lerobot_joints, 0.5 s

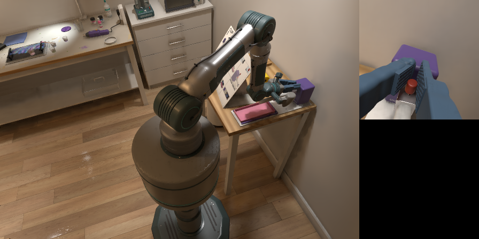R joints -22 69 104 -155 71 -4, 723 175 971, 98 -3 -21, -3 -100 2, 7. Torso joints 353. Base. Camera -95 -529 1843, 16 64 -75, 93 -34 -10
{"j1.pos": -22.1, "j2.pos": 68.5, "j3.pos": 103.5, "j4.pos": -155.2, "j5.pos": 70.9, "j6.pos": -4.4, "grip.pos": 8, "t1.pos": 352.5, "forward.pos": 0.0, "left.pos": 0.0, "turn_left.pos": 0.0}

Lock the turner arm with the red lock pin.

{"j1.pos": -22.1, "j2.pos": 69.2, "j3.pos": 103.0, "j4.pos": -155.2, "j5.pos": 71.0, "j6.pos": -4.2, "grip.pos": 0, "t1.pos": 352.5, "forward.pos": 0.0, "left.pos": -0.1, "turn_left.pos": 0.0}
